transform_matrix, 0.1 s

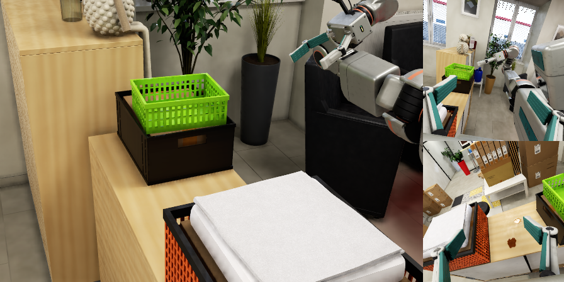R 410 -375 1247, 87 11 -49, 1 -98 -20, 124. L 348 72 1329, -7 -99 -7, -100 7 0, 144. Camera 1159 653 1662, -38 -80 -47, -91 41 4
right matrix: 0.500 0.008 0.866 0.410 -0.166 -0.980 0.105 -0.375 0.850 -0.197 -0.489 1.247; gripper: 0.124
left matrix: -0.010 -0.997 -0.074 0.348 -0.070 0.075 -0.995 0.072 0.997 -0.005 -0.071 1.329; gripper: 0.144

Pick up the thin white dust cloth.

right matrix: 0.550 0.051 0.834 0.449 -0.107 -0.986 0.131 -0.322 0.829 -0.161 -0.536 1.238; gripper: 0.121
left matrix: -0.010 -0.997 -0.075 0.348 -0.070 0.076 -0.995 0.072 0.998 -0.005 -0.070 1.329
